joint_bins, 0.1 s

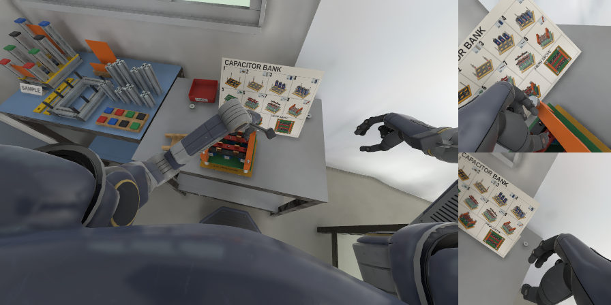R joints 78 43 -41 123 63 -101 5, 400 -320 283, 13 16 -98, 98 10 15, 35, tips 15 22 124, 24 71 126, 7 71 125, -10 41 65, -22 39 59. L joints 17 33 -60 106 12 -89 31, 455 1 140, -1 0 -100, -94 34 0, 20, tips 15 -19 125, 16 -66 124, 7 -44 75, -10 -40 66, -21 -39 59. Torso joints 669. Base. Head 12 63. Camera 92 11 660, 44 9 -89, 21 -98 0

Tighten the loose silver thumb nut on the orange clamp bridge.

128 128 128 128 128 128 128 92 128 128 128 128 128 128 128 128 128 128 128 128 128 128 128 129 128 129 127 129 129 127 72 128 128 128 128 127 128 128 128 128 128 128 128 128 128 128 128 128 128 128 128 128
